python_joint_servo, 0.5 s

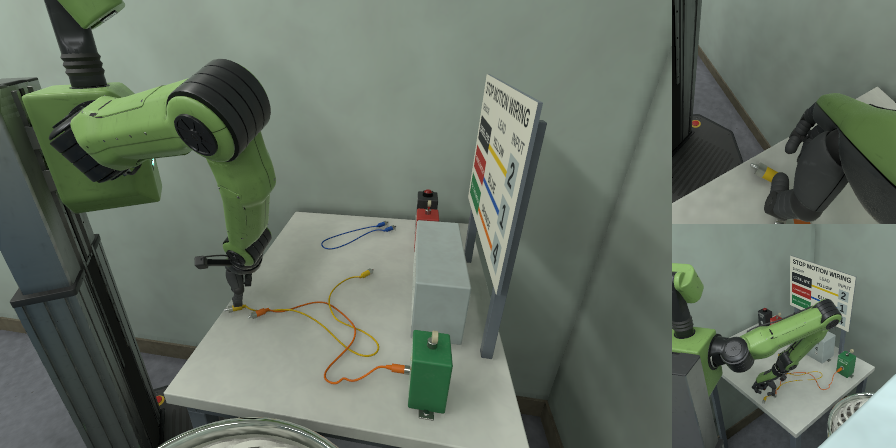R joints -60 128 134 5 52, 249 -193 895, -11 0 -99, 2 100 0, 14, tips 18 26 107, 18 67 108, 6 44 74, -10 40 66. Torso joints 713. Base. Camera 237 -893 1406, 30 84 -45, 94 -35 -2
arm.servo_j([-1.042, 2.229, 2.344, 0.094, 0.903])
arm.gripper.move(0.014)
arm.move_thumb(0.018, 0.026, 0.107)
arm.move_index(0.018, 0.067, 0.108)
arm.move_middle(0.006, 0.044, 0.074)
arm.move_ring(-0.010, 0.040, 0.066)
torso.move(0.713)
base.move(0.000, 0.000, 0.000)

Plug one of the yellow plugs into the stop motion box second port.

arm.servo_j([-1.037, 2.231, 2.348, 0.094, 0.908])
torso.move(0.677)
